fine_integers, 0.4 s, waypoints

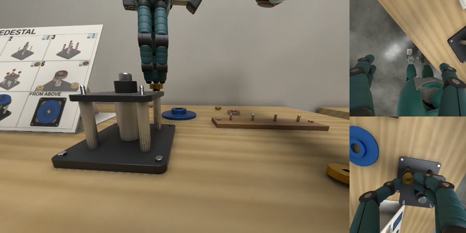R 371 -183 122, 0 0 -100, -84 54 0, 25, tips 0 -23 146, 12 19 146, -12 20 147. L 331 149 179, 0 0 -100, 0 -100 0, 126, tips 0 75 145, 12 -74 147, -12 -74 147. Base. Camera 170 -60 101, 74 -62 -26, -65 -76 0
37097,-18293,12155,15110,-27523,-25,2530,0,-2261,14560,1152,1912,14648,-1151,2047,14657,33050,14941,17852,31415,4,-1,12610,0,7514,14544,1151,-7407,14654,-1152,-7407,14654,0,0,0

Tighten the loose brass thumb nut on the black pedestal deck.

37044,-18148,12175,26123,-17418,-23,2767,0,-2318,14554,1152,2164,14645,-1152,2134,14652,33105,14894,17850,31413,11,-9,12610,0,7515,14544,1151,-7408,14653,-1151,-7408,14653,26,47,1
